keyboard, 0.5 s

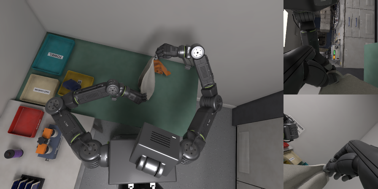R 161 741 444, -60 80 5, -80 -60 4, 0, tips 17 40 105, 13 51 107, 4 36 104, -11 39 102, -24 40 92. L 109 896 263, 67 68 30, -62 30 73, 0, tips 12 -32 106, 19 -43 106, 4 -43 106, -10 -38 102, -23 -39 92. Base. Camera 1213, 10 95 30, 99 -11 0

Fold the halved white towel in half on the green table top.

R> a7 r6 w7 i1 e2 l1 L> a10 r43 s14 k10 q5 j2
